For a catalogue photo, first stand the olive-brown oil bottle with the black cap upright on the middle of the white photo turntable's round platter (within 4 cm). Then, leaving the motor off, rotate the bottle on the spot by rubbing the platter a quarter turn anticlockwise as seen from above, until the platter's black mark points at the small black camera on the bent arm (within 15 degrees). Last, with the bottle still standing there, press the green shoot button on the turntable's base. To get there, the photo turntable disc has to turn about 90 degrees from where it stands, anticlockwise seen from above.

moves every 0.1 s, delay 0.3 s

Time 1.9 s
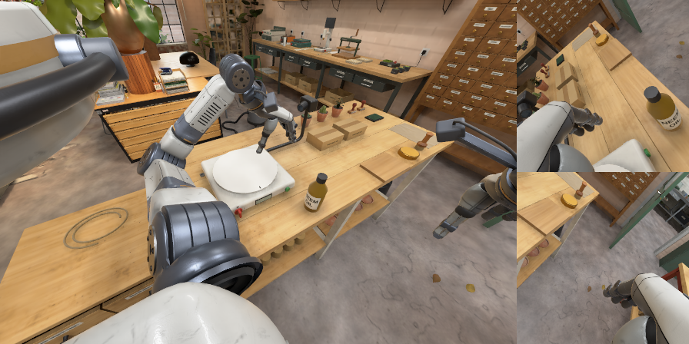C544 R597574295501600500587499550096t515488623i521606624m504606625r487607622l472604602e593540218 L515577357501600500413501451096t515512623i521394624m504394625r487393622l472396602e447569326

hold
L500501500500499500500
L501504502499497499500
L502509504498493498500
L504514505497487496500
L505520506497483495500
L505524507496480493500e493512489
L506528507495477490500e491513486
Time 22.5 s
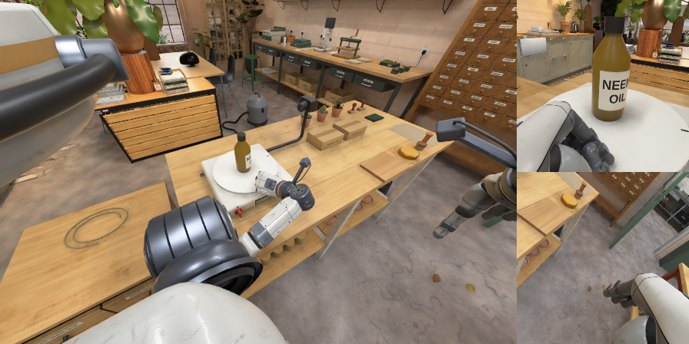C544 R597574295501600500587499550096t515488623i521606624m504606625r487607622l472604602e593540218 L510628371499570572594525477000t521456581i517452625m506456575r490459566l477461560e484617289

L499502500
hold
L500497500
L502487499
L510480497i500499500
L526485491i500502500
L539494485500500501500
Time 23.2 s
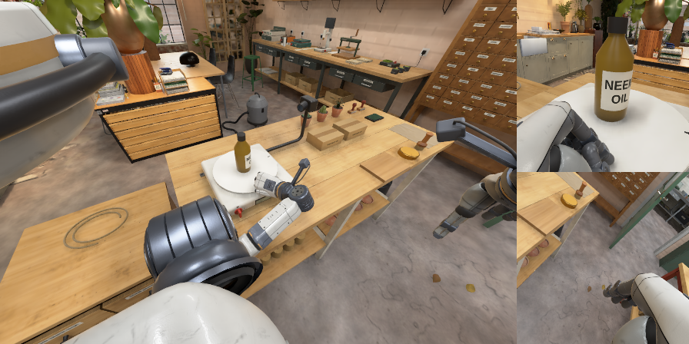C544 R597574295501600500587499550096t515488623i521606624m504606625r487607622l472604602e593540218 L510627370499570571594525477000t521456581i517451625m506456575r490459566l477461560e484617288

L545500483
L542506484
L535515487500500500500
L525524492e515497497
L512529498e505499499
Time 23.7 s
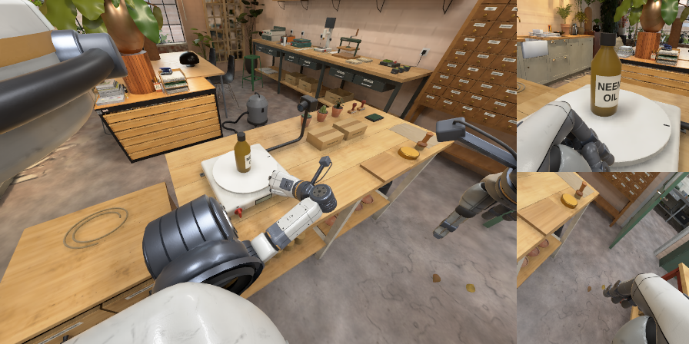C544 R597574295501600500587499550096t515488623i521606624m504606625r487607622l472604602e593540218 L524622364498570571594526477000t521456580i517453624m506456575r490459566l477461560e496616288

L502529502
L499527503
L499520503
L499511501
L499503500
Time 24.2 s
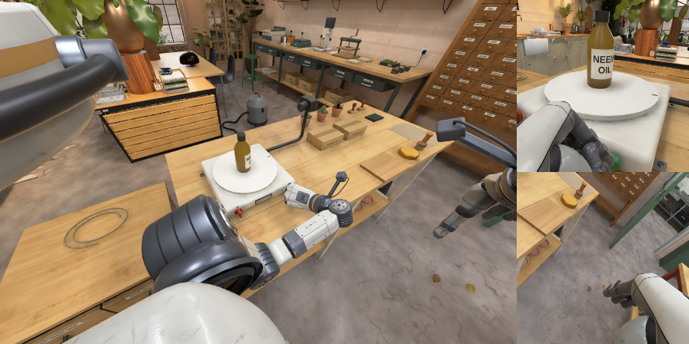C544 R597574295501600500587499550096t515488623i521606624m504606625r487607622l472604602e593540218 L535634361497570572594526478000t521456580i517453624m506456575r490459566l477461560e503615287

hold
hold
hold
L498500502
L497499504
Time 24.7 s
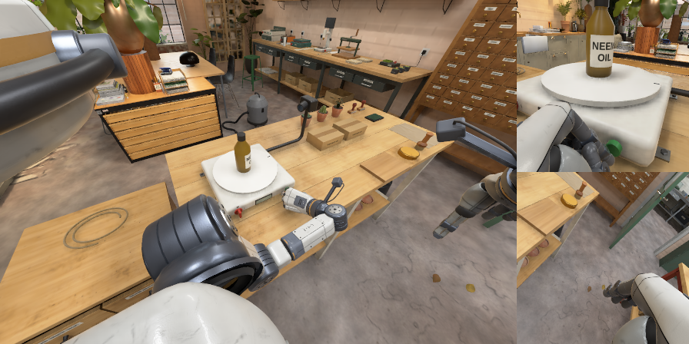C544 R597574295501600500587499550096t515488623i521606624m504606625r487607622l472604602e593540218 L535639362498570571594526477000t521456580i517453624m506456575r490459566l477461560e502615286

L496499504
L496500504
L497500504
L498500504
L497500504
L497500505
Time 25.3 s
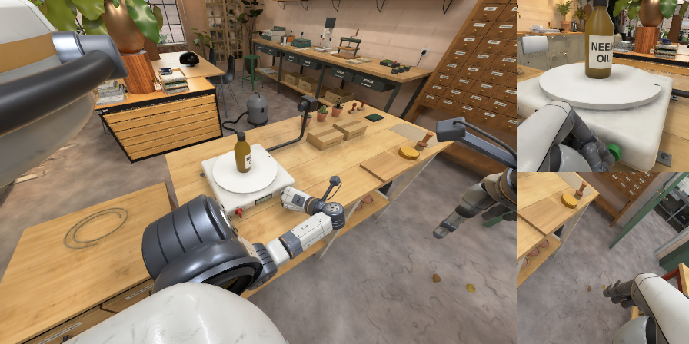C544 R597574295501600500587499550096t515488623i521606624m504606625r487607622l472604602e593540218 L533639363498570571594526477000t521456580i517454624m506456575r490459566l477461560e501615287

L500500500
hold
hold
Li499495502
hold
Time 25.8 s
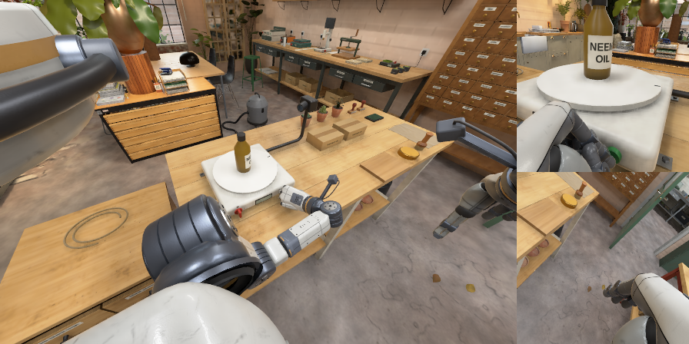C544 R597574295501600500587499550096t515488623i521606624m504606625r487607622l472604602e593540218 L533639364498570571594526477000t521456580i518456623m506456575r490459566l477461560e501615287

Li499494502
L500500500
L503498494
L507495487i499494502
L510489483500502500500
L512482481499505500500i500501500
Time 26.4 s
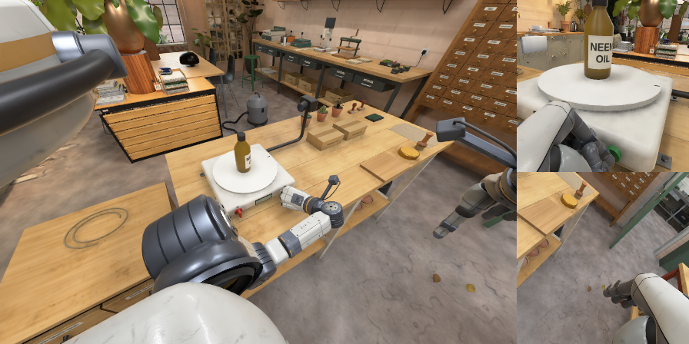C544 R597574295501600500587499550096t515488623i521606624m504606625r487607622l472604602e593540218 L533639364498570571594526477000t521456580i517453624m506456575r490459566l477461560e501615287

L510473485500507500500i501503499
L507467490500510500500
L505465493500511500500
L504466495500510500500i500501500
L503473496500508500500e496500506
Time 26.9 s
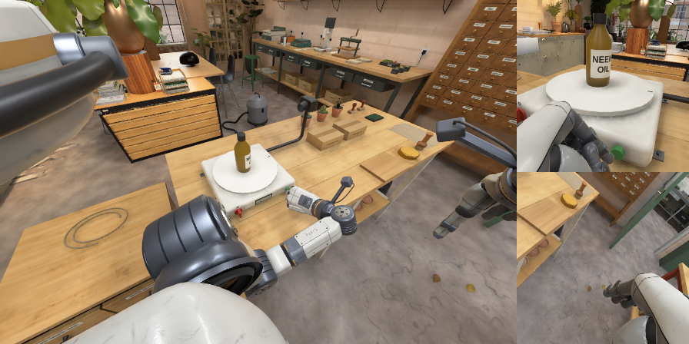C544 R597574295501600500587499550096t515488623i521606624m504606625r487607622l472604602e593540218 L538629355504570571592526470000t521456580i517451625m506456575r490459566l477461560e502616283

L502481497500506500500
L502490499500504500500
L501496500
L500499500
hold
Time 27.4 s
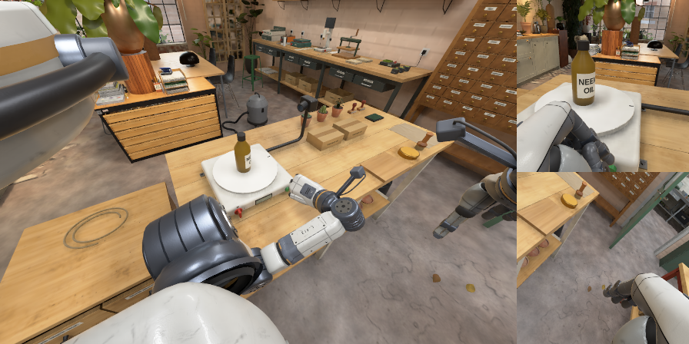C544 R597574295501600500587499550096t515488623i521606624m504606625r487607622l472604602e593540218 L541615353515571569586525455000t521456580i517452625m506456575r490459566l477461560e499616284

hold
Lt500499505i499494502m500500502r500501501
Lt498505525i499477505m499498517r500502510l501501503
Lt496527541i501461503m498479540r499493535l501503520
Lt495551536i502453499m498456545r498467552l498481544
Lt496548519i504465496m499446532r498440544l492447543
Lt498532502i503479495m500457511r499446521l493435520
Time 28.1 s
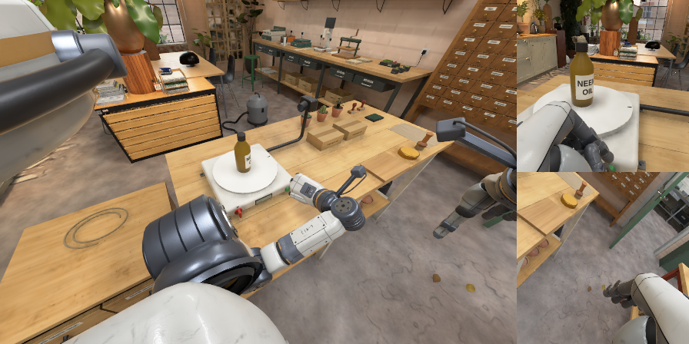C544 R597574295501600500587499550096t515488623i521606624m504606625r487607622l472604602e593540218 L541614353516571569586525455000t521455588i517445627m506457579r490461568l478462561e499616285

Lt499513498m500477501r500464502l497457500
Li501494498m500490499r500484498l500480493
Ll501492497
hold
hold
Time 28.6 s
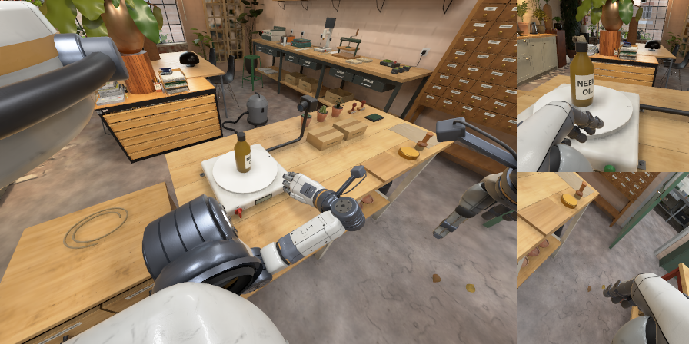C544 R597574295501600500587499550096t515488623i521606624m504606625r487607622l472604602e593540218 L541614353516571569586525455096t515510624i520399626m504397625r488401623l471403606e499616285

hold
hold
hold
hold
hold
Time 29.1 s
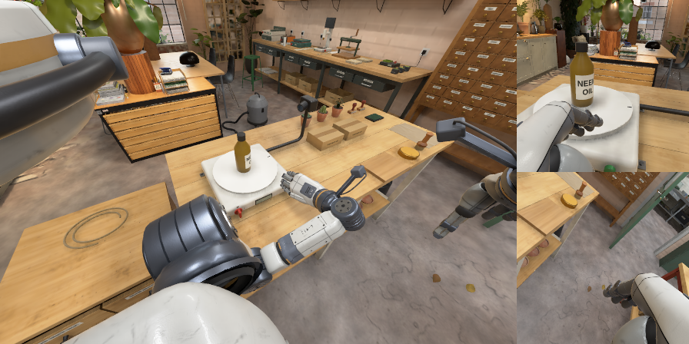C544 R597574295501600500587499550096t515488623i521606624m504606625r487607622l472604602e593540218 L541614353516571569586525455096t515512623i521396625m504394625r488393622l472397603e499616285

hold
hold
hold
hold
hold
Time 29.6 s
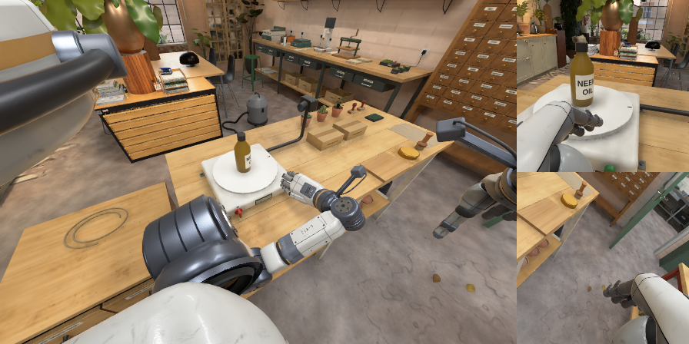C544 R597574295501600500587499550096t515488623i521606624m504606625r487607622l472604602e593540218 L541614353516571569586525455096t515512623i521396625m504394625r488393622l472397603e499616285

done
